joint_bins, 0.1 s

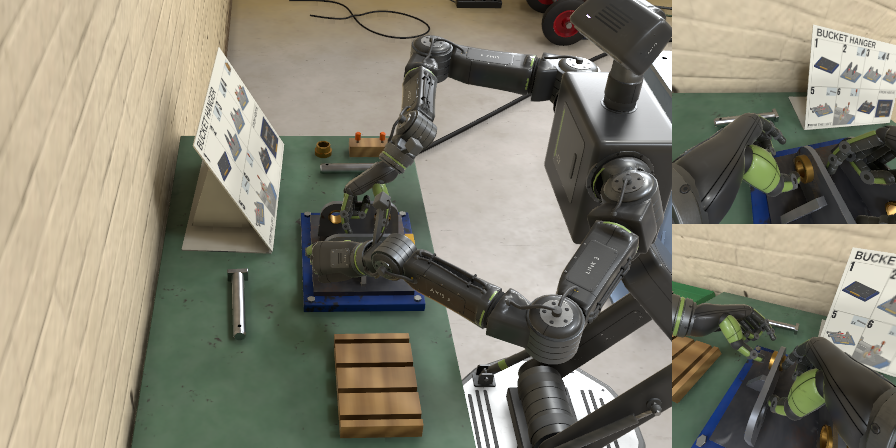R joints 92 20 -92 102 53 -59 103, 509 91 967, -1 51 -86, 100 2 0, 29, tips 15 16 124, 15 77 125, 6 43 74, -10 40 66, -22 39 60. L joints 68 54 -69 95 86 -37 51, 577 152 950, 0 -73 -68, -100 0 1, 31, tips 15 -15 124, 15 -79 125, 6 -44 74, -10 -40 66, -22 -39 60. Torso joints 373. Base. Camera 646 1501 2072, -4 -79 -61, -100 3 3

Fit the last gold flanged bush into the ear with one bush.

132 132 130 129 135 125 122 84 128 128 128 128 128 128 128 128 128 128 128 128 128 128 128 128 133 130 134 131 127 129 97 128 128 128 128 128 128 128 128 128 128 128 128 128 128 128 128 128 128 128
